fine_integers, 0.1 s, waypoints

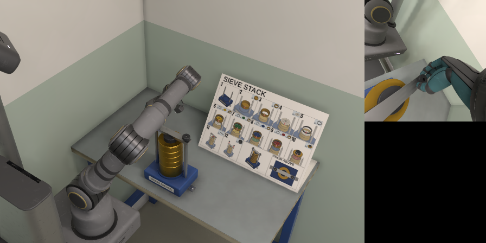R 374 -22 244, 0 0 -100, -35 94 0, 18, tips 13 24 104, 19 54 105, 4 55 105. Base. Camera -506 -713 1207, 63 42 -65, 56 -83 1
37350,-2212,24383,-5576,30869,-6,1776,1267,2402,10378,1867,5379,10478,363,5496,10467,0,0,0

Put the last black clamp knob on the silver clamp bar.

37350,-2124,24340,1196,31355,-10,362,1624,5249,9127,1727,3514,9695,380,4519,10075,-13,36,0
